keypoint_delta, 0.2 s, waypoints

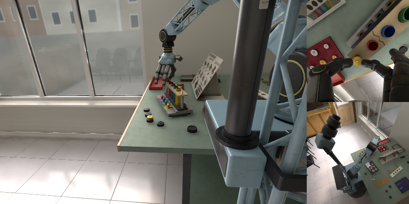R 88 299 1144, 0 100 0, -61 0 -79, 21, tips 0 -25 158, 30 98 175, 0 19 160, -30 98 175. Base. Camera 441, -2 38 93, 100 5 0

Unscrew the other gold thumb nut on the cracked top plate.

R500501501513500493486501509t500499500i500501500m500501500r500501500 B500500500
